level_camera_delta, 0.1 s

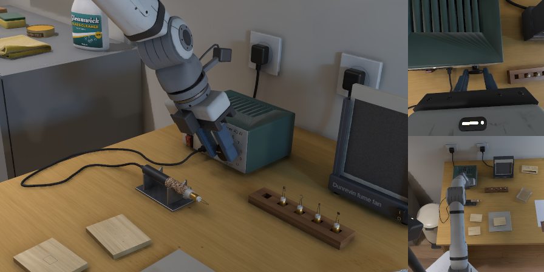R 42 398 818, 43 89 17, 68 -19 -71, 33. Camera 439, 1 41 91, 100 -3 0

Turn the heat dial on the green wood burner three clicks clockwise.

R500499499515501513492
